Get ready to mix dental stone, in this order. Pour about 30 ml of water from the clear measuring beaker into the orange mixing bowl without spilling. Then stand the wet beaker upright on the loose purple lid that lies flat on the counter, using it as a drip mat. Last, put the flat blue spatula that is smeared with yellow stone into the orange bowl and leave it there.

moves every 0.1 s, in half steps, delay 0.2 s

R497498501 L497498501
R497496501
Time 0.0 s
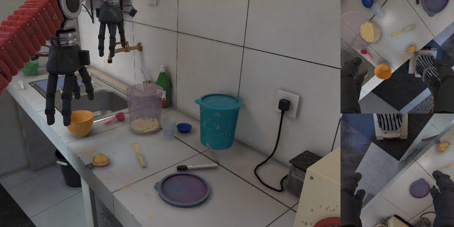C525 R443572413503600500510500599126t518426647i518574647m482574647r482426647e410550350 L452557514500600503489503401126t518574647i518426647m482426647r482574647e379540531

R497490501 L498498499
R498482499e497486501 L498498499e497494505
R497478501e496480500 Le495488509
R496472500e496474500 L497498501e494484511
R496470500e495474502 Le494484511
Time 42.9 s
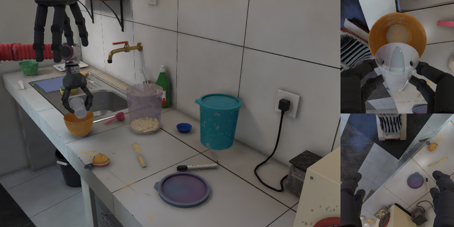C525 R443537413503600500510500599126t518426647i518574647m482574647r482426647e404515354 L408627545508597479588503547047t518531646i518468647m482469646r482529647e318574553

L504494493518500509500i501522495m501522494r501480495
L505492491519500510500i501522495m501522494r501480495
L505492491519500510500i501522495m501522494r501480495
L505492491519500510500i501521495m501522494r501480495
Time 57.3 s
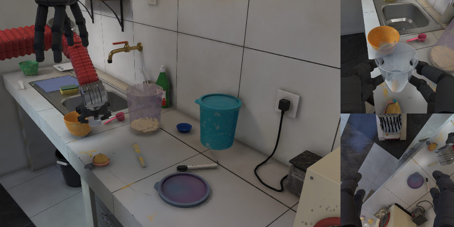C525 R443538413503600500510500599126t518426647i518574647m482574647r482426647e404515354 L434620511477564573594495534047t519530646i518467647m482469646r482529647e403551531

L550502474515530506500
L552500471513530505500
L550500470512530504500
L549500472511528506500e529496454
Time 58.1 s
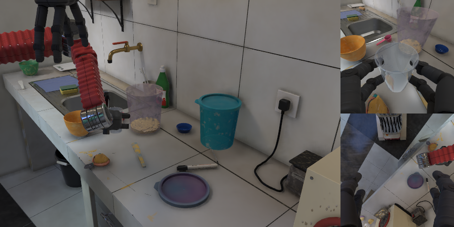C525 R443538413503600499510500599126t518426647i518574647m482574647r482426647e404516354 L455623499505548588600500494047t519530646i518467647m482469646r482529647e418552511

L546504461504524502500
L546506456504526502500
L541506456503526499500
L541506456501526498500
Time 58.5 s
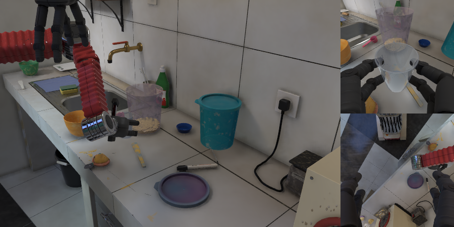C525 R443538413503600500510500599126t518426647i518574647m482574647r482426647e404515353 L465624490518545588598503478047t519530646i518467647m482469646r482529647e422552502

L542506454501526498500
L544506455501528498500
L541506456501526498500
L541506456499526497500
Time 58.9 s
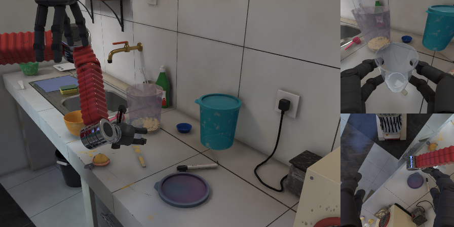C525 R443537413503600500510500599126t518426647i518574647m482574647r482426647e404515353 L474626480534543583592503461047t519530646i518467647m482469646r482529647e425553495

L539506455499526497500
L541510456499528497500
L542514459499526497500
L542518459498524499500
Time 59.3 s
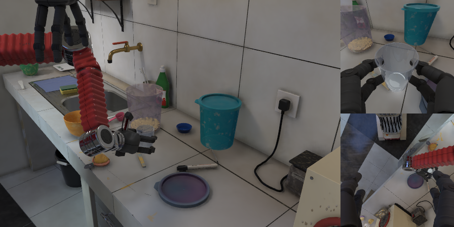C525 R443537413503600500510500599126t518426647i518574647m482574647r482426647e404515353 L483628471549542576583502444047t519530646i518467647m482469646r482529647e427553489

L541520461498524499500
L541518461499524497500
L542514463499522497500
L543510466498520499500
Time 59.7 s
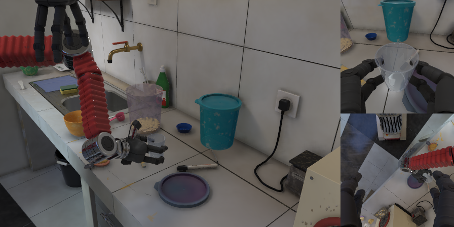C525 R443537413503600500510500599126t518426647i518574647m482574647r482426647e404515353 L492632462562542566572502431047t519530646i518467647m482469646r482529647e428556484

L541512470500518500500
L536516474500516500500e502510479
L534520477498516499500
L532522483498514499500
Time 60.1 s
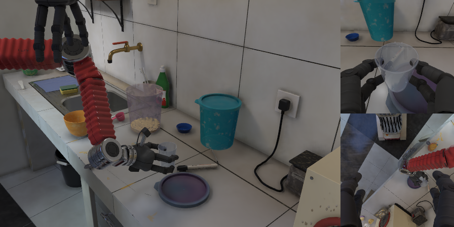C525 R443537413503600500510500599126t518426647i518574647m482574647r482426647e404515353 L501635454571542557562501422047t519530646i518467647m482469646r482529647e428559480

L529526484500512500500
L525526484500510500500
L521522486500508500500
L515516488500506500500
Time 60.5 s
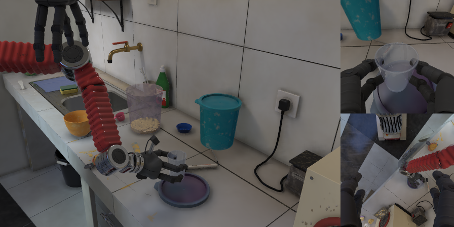C525 R443537413503600500510500599126t518426647i518574647m482574647r482426647e404515354 L508641450576542549554501416047t519530646i518467647m482469646r482529647e429563476

L512512490
L507506495498504499500
L504502497
hold
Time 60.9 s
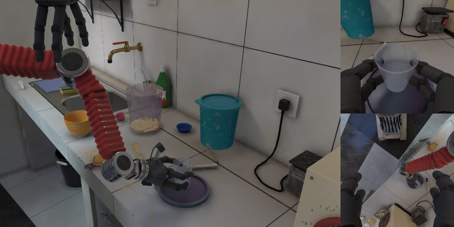C525 R443537413503600500510500599126t518426647i518574647m482574647r482426647e404515354 L511645447578542546551501414047t519530646i518467647m482469646r482529647e428567473

hold
hold
L498496499
hold
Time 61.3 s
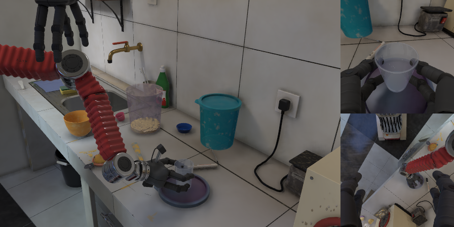C525 R443537413503600500510500599126t518426647i518574647m482574647r482426647e404515354 L512646447579542545550500413047t519530646i518467647m482469646r482529647e428568473

L498498499
L498500499t499485496i501521495m501522494r501480494
L498500499i501521495m501522494r501480494
L500500500i501522495m501522494r501480494
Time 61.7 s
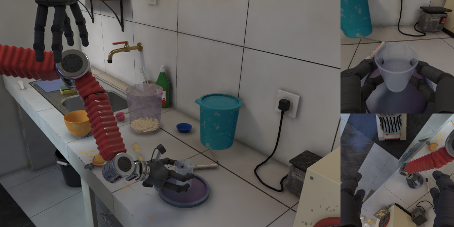C525 R443537413503600500510500599126t518426647i518574647m482574647r482426647e404515354 L512646447579542545550500413047t519530646i518467647m482469646r482529647e428568473

L499500502i501522494m501522494r501480494
L497502501i501522494m501522494r501480494
L497502501i501522494m501522494r501480494
L498502499i501522495m501522494r501480494
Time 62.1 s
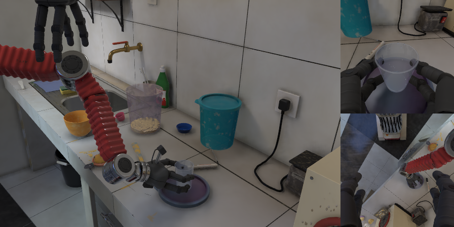C525 R443537413503600500510500599126t518426647i518574647m482574647r482426647e404515354 L512647447579542545549500413047t518530646i518467647m482469646r482529647e428568472

L498500499i501521495m501522494r501480494
L496500498i501522495m501522494r501480494
L497500501
L497502501
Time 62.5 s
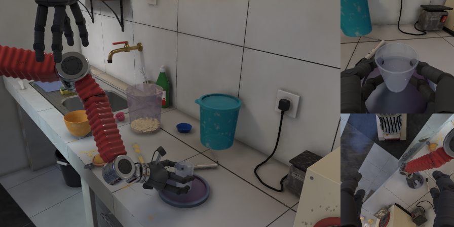C525 R443537413503600500510500599126t518426647i518574647m482574647r482426647e404515354 L512648447579542545550500413047t518530646i518467647m482469646r482529647e428569472

L497502501
L496502500
L496500498
L498502499
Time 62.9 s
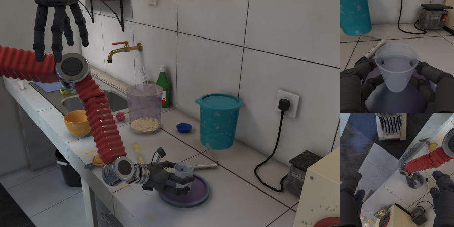C525 R443537413503600500510500599126t518426647i518574647m482574647r482426647e404515354 L512649447579542545549500413047t518530646i518467647m482469646r482529647e428570472

L498496499i501522494m501521494r501481494
L497496501
hold
Li501522495m501522494r501481495
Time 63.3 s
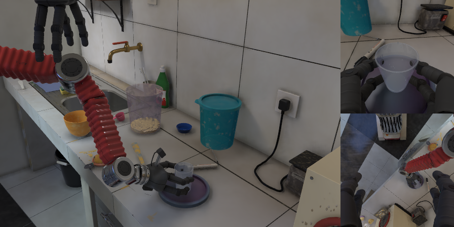C525 R443537413503600500510500599126t518426647i518574647m482574647r482426647e404515354 L512649447579542545549500413047t518530646i518467647m482469646r482529646e428570472

hold
hold
Lt500491498i501512497m501513497r501489497
Lt500499500i500501500m500501500r500499500
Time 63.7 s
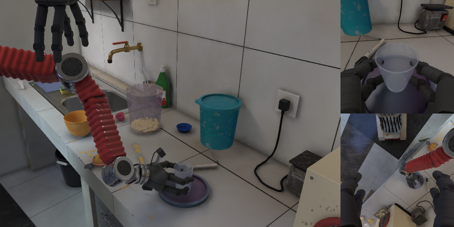C525 R443537413503600500510500599126t518426647i518574647m482574647r482426647e404515354 L512649447579542545549500413047t518530646i518467647m482469646r482529646e428570472

Lt500501500i500499500m500499500r500501500
hold
Lt500501500i500499500m500499500
Lr500501500
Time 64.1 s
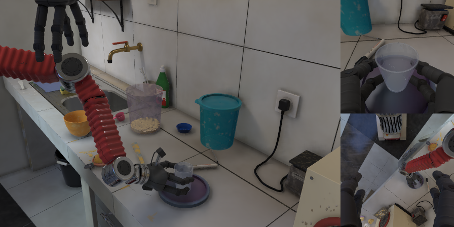C525 R443537413503600500510500599126t518426647i518574647m482574647r482426647e404515354 L512649447579542545550500413050t518532646i518466647m482467647r482530647e428570472

Lt500504500i500496500m500496500r500504500
L498496499t500508500i500493500m500492500r500511500
Lt500511500i500491500m500490500r500513500
Lt500512501i500490500m500489500r500513500
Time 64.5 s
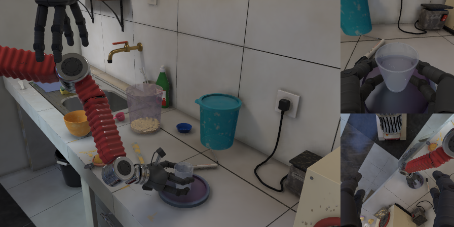C525 R443537413503600500510500599126t518426647i518574647m482574647r482426647e404515354 L512649447579542545550500413054t518534646i518464647m482466647r482532647e428570472

Li500492500m500491500r500510500
Lt500505500r500506500
hold
hold
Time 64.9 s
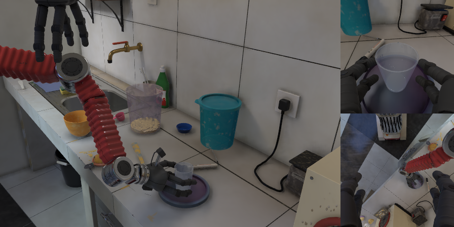C525 R443537413503600500510500599126t518426647i518574647m482574647r482426647e404515354 L512649447579542545550500413078t518547647i518454647m482454647r482547647e428570472

hold
hold
L496496500
L492494498
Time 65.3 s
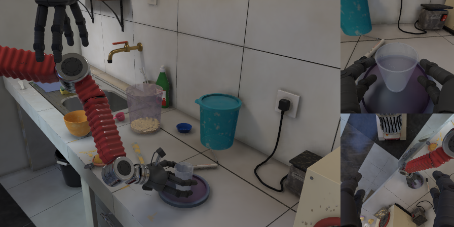C525 R443537413503600500510500599126t518426647i518574647m482574647r482426647e404515354 L512649447579542545550500413082t518549647i518451647m482451647r482549647e428570472

L487490495
L481486492
L473484486502498501500
L466480482
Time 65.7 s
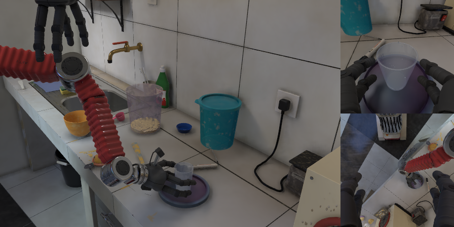C525 R443537413503600500510500599126t518426647i518574647m482574647r482426647e404515354 L511648446579542545549500413082t518549647i518451647m482451647r482549647e428569472

L464476479500500500500
L459474479499502502500
L455474474496504507500
L454472476493508512500
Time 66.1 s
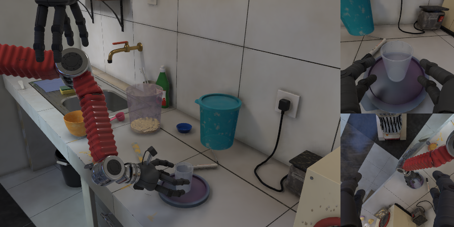C525 R443537412503600500510500599126t518426647i518574647m482574647r482426647e404515354 L505645443578542546550501413082t518549647i518451647m482451647r482549647e429566473

L459474487494510515500
L463476497496512516500
L469482508498514517500
L470484514498518517500e491472556
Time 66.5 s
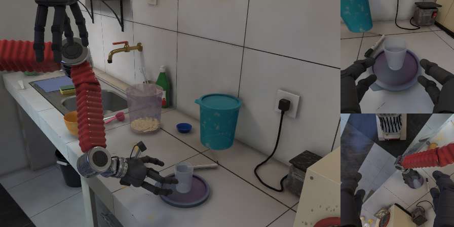C525 R443537412503600500510500599126t518426647i518574647m482574647r482426647e404515354 L496640438577549540545501411082t518549647i518451647m482451647r482549647e429559477

L474486520498522517500e486480569
L475486525497524519500e481482574
L478488529499526520500e476482580
L480488530499528520500e470492586
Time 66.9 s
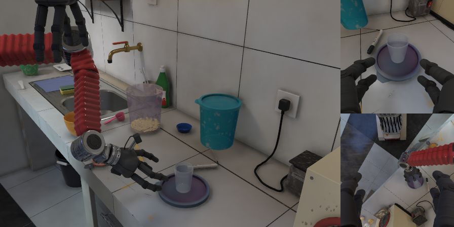C525 R443537412503600500510500599126t518426647i518574647m482574647r482426647e404515353 L490637440575559530533504406082t518549647i518451647m482451647r482549647e427553488

L480494530498530521500e465500588
L485490533498532521500e460498589
L486488535499532520500e457496581
L483494536500532521500e457502572
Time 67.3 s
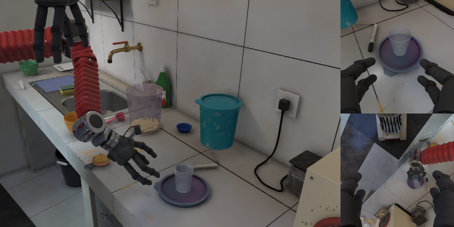C525 R443538412503600500510500599126t518426647i518574647m482574647r482426647e404515353 L485636446570570514514507401082t518549647i518451647m482451647r482549647e421551505

L489488535499532520500e457498563
L490494536500532522500e462498555
L490494536500532521500e463502548
L492496537500530521500e471504537
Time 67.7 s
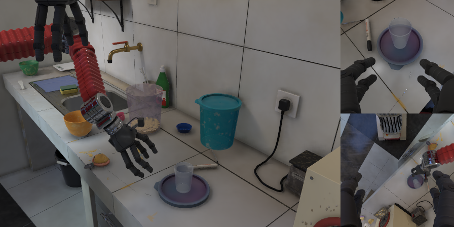C525 R443537413503600500510500599126t518426647i518574647m482574647r482426647e404515354 L482635453561579499490507401082t518549647i518451647m482451647r482549647e412550520

L491494534500528518500e475506530
L492494532500526518500e477506526
L489496533502526517500e483502520
L491498534505528516500e489500512
